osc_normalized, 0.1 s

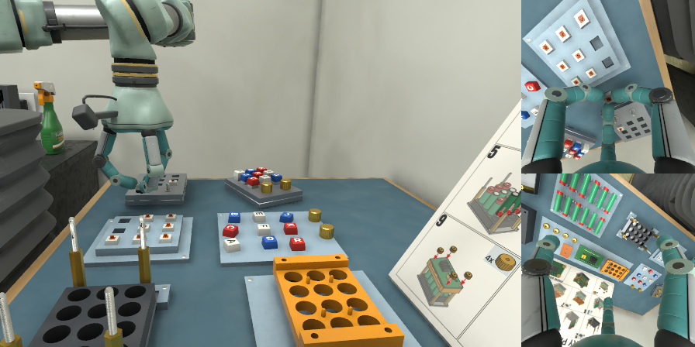R 419 -293 1076, 0 0 -100, 0 100 0, 142, tips 0 -82 147, 71 41 147, -71 41 147. L 359 75 852, 0 0 -100, -100 1 0, 13, tips 0 14 132, 13 -7 133, -13 -7 133. Camera 456 -429 1025, 15 95 -28, 99 -15 4

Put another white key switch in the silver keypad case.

[0.000, 0.000, 0.000, 0.000, 0.000, 0.000, -1.00, 0.000, 0.000, 0.000, 0.000, 0.000, 0.000, 0.000, 0.000, 0.000, 0.034, 0.149, -0.004, 0.000, 0.000, 0.000, 1.00, 0.000, 0.000, 0.000, 0.000, 0.000, 0.000, 0.000, 0.000, 0.000]
